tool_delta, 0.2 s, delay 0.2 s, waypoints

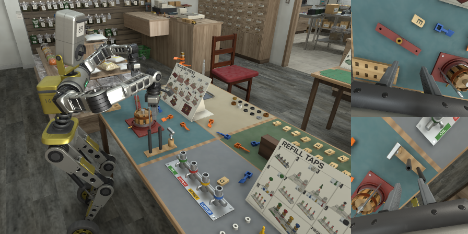R -102 604 1124, 0 100 0, -8 0 -100, 38. L -277 608 1647, 0 100 0, 52 0 -86, 50. Base. Camera 817, 0 48 88, 100 0 0

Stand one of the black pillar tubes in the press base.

R522502526500500480500 L518470535500500450505 B500500500
